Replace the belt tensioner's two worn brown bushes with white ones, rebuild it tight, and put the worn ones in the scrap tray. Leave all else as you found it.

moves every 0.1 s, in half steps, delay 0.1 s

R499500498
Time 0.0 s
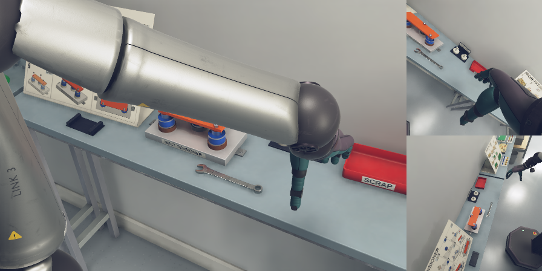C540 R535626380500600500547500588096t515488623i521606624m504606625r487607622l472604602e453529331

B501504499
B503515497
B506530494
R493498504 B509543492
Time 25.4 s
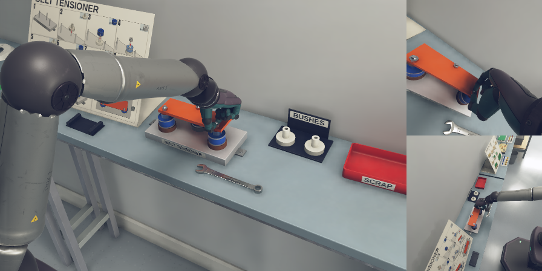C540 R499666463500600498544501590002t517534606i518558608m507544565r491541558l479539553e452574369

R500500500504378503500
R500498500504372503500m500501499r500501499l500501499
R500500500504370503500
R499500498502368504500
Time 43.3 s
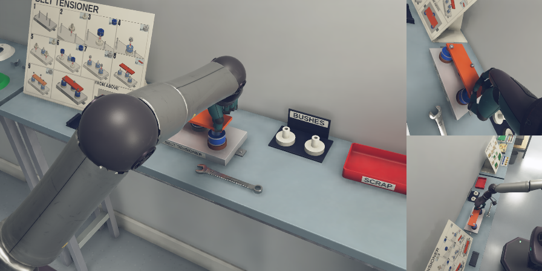C540 R499665464501600498482502598002t518534606i518558608m507545563r490541557l478542551e468585362

R501500497502370504500
R501500497502378504500
R501500497499392503500
R501500497499414503500
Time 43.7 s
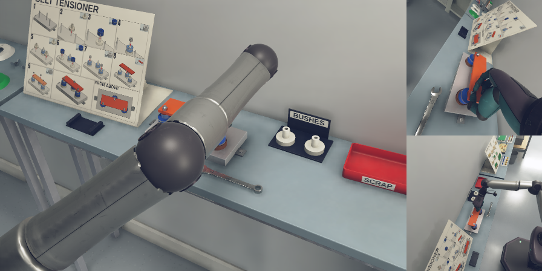C540 R499665464501600500423500564002t518534606i518557608m507545563r490542556l478542551e482603369

R501500497498436501500
R501500497498462501500
hold
hold
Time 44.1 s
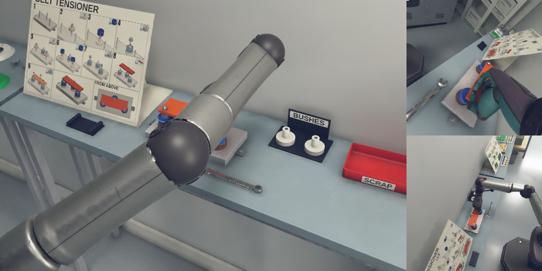C540 R498665464500600500406500533002t519534606i518557608m507545563r490542556l478542551e484611381

hold
hold
R503498496500506500500t500507496i502492495r500501500
R503498496500514500500t500502499i501497499r500501500
R503496496500538500500t500499500i500501500r500499500
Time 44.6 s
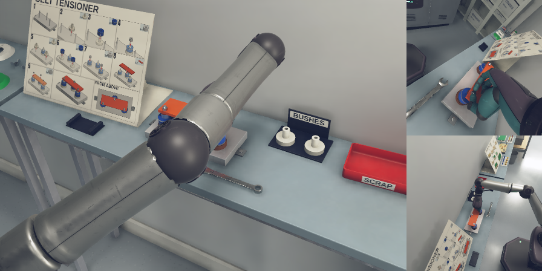C540 R498665464500600500406500534002t519534606i519558608m507545563r490542556l478542551e484611381

R503494496500562500500t500496502i499503500r500499500
R503494496500592500500t500494502i499505500e489438411
R502496495501616502500t500497500
R501498493501630502500i500504500m500499503r500499502l500499501
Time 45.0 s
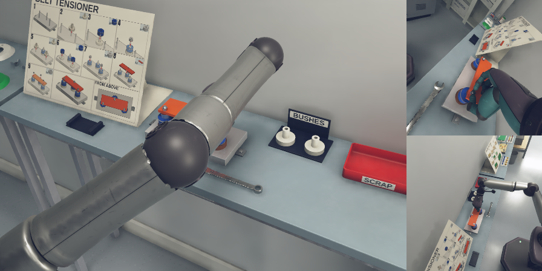C540 R499664464501600500423501564009t518530608i518562608m507545563r490542556l478542551e482602369

R499498494501638502500m500500506r500499504l501498505
R499500494501640502500t499500499i500501499m500500506l501499504
R499500494502638499500m500500506r500499506l501498504
R499500494502630499500t499500500m499499505l501499504
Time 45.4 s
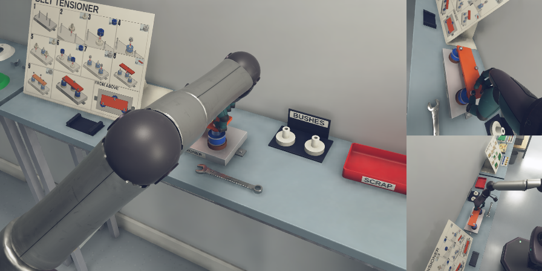C540 R499664464499600498486502599010t518530606i518564608m507544569r490541560l478540555e467584362

R499498494504620498500r500500504l500499504
R502496495504612498500m500500502r500500502
R502492495504606498500r500500502
R501490497503604496500m500500501
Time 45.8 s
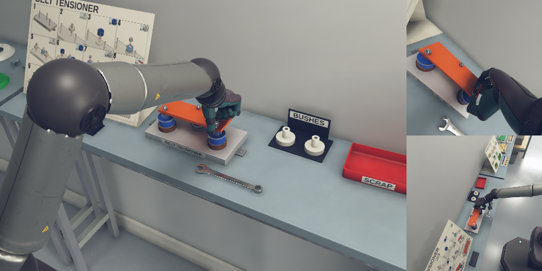C540 R499666463499600498550502587009t517530607i518564608m506543573r490540565l478539559e445572373

R501490497501606497500l501500501
R501490497501612497500e407504586
R501490497500620496500e428516586
R501492497500628496500e447530592
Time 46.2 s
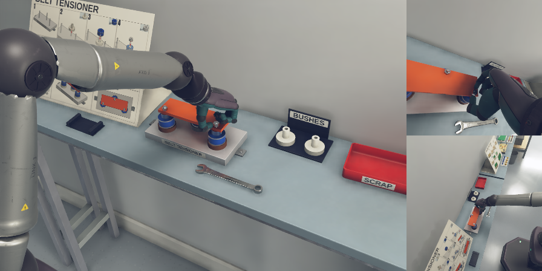C540 R499665463498600499585502552009t517530607i518564608m506543574r490540566l479539560e432570383

R501494497500628496500
R499498498500618496500
R497500499498596496500
R497502499498562496500
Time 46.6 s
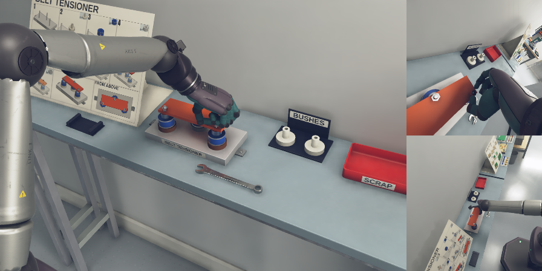C540 R499665463498600501599502487009t517530607i518564608m506543574r490540566l479539560e425575397

hold
hold
R500498496
hold
